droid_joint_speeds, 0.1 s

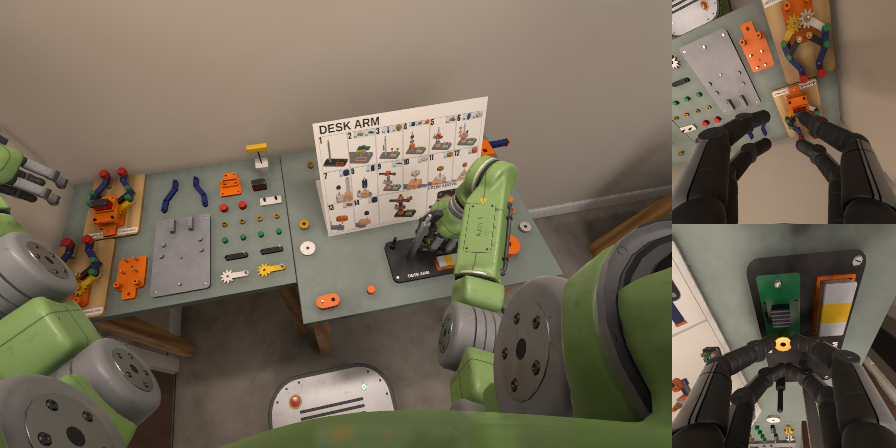R joints 28 -27 69 53 149 127 -68, 417 -308 46, 2 25 -97, -100 6 0, 13, tips 18 -15 146, 18 14 145, -18 6 145, -18 -3 146. L joints 34 28 59 24 138 134 -11, 577 485 254, 16 -6 -99, 34 94 0, 30, tips 18 23 147, 18 -23 146, -18 -22 146, -18 23 147. Torso joints 757. Base. Camera 99 -12 786, 48 -9 -87, -19 -98 0

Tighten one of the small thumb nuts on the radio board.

[0.00, 0.00, 0.00, 0.00, 0.00, 0.00, 0.00, 1.00, 0.000, 0.000, 0.000, 0.000, 0.000, 0.000, 0.000, 0.000, 0.000, 0.000, 0.000, 0.000, 0.00, 0.00, 0.00, 0.00, 0.00, 0.00, 0.00, 0.76, 0.000, 0.000, 0.000, 0.000, 0.000, 0.000, 0.000, 0.000, 0.000, 0.000, 0.000, 0.000, 0.000, 0.000, 0.000, 0.00]
